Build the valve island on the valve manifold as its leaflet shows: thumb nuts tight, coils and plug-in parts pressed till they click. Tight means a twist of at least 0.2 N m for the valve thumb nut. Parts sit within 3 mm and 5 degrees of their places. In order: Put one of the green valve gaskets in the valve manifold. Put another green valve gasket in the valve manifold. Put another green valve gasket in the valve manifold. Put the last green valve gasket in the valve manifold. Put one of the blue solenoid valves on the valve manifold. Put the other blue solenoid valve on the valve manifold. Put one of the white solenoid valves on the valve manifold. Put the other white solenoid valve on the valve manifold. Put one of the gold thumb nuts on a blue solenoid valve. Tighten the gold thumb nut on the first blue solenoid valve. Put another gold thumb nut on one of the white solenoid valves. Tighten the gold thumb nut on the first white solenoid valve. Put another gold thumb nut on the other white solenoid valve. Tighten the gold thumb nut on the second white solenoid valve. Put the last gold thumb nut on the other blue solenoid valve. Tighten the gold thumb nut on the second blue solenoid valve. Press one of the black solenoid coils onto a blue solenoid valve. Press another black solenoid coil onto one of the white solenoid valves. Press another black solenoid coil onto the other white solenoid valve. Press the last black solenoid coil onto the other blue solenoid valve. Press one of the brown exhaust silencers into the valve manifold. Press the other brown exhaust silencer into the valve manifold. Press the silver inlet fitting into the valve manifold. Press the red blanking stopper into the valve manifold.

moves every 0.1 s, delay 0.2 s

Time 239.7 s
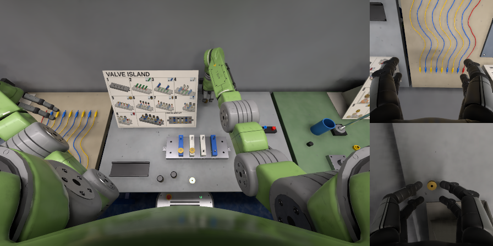C562 R531676384499600501500501400034t519475646i518525646m482525647r482476647e541602308 L355624325500600500400500501126t518574647i518426647m482426647r482574647e411588278 E500562

R501518498t500504500i500496500m500495500r500505500
R501513499t500504500i500496500r500503500
R501508499i500496499m500495498r500505498
Rt500511496i500483494m500482493r500518493
Rt500501499i500498499m500497499r500503499
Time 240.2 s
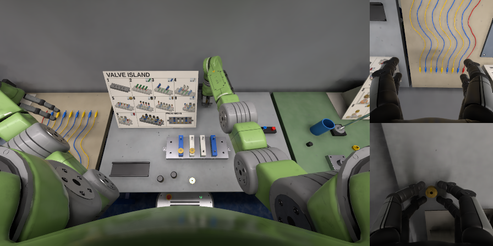C562 R531685384499600501500501400022t519481646i518519646m482518647r482482647e541605308 L355625325500600500400500501126t518574647i518426647m482426647r482574647e411589278 E500562

Rt500507498i500490497m500491497r500509497
Rt500495503i500507504m500510504r500490504
Rt500497502i500504503m500504503r500496503
Rt500501502i500501503m500501503r500499503
Ri500497501
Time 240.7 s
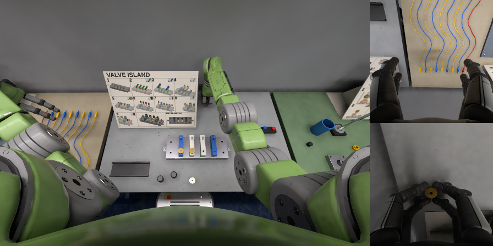C562 R531686384499600502500502400011t519486646i518512645m482511645r482489645e541605308 L355625325500600500400500501126t518574647i518426647m482426647r482574647e411589278 E500562

Rt500505500i500495500m500495500r500505500
Rt500505500i500494500m500495500r500505500
Rt500505500i500494500m500495500r500505500
Rt500505500i500494500m500496500r500505500
Rt500502499i500496498m500497498r500504498
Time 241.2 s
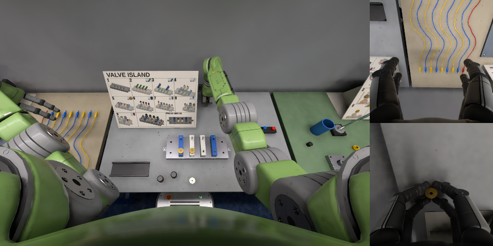C562 R531686384499600502500502400002t519491647i518509647m482508647r482492647e541605308 L355625325500600500400500501126t518574647i518426647m482426647r482574647e411589278 E500562

Rt500506496i500489494m500489494r500511494
Rt500513494i500480490m500480490r500520490
R501498498t500515493i500479489m500479489r500522489
R501491498500499500500t500512495i500482491m500482491r500518491
R502482497500498500500t500509496i500485493m500485493r500515493
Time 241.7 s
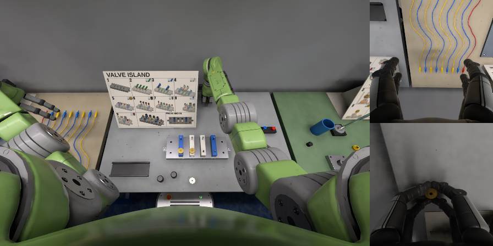C562 R531686383499600501500501400000t519494646i518505646m482505646r482494646e541605308 L355625325500600500400500501126t518574647i518426647m482426647r482574647e411589278 E500562

R503474491500494500500
R505469483499489500500t499510495r500516492
R507469475499482500500t499511495i500482491m500482491r500518491
R508473467499475500500t499513494i500480490m500480490r500520490
R508478457499466500500i500480489m500479489r500521489
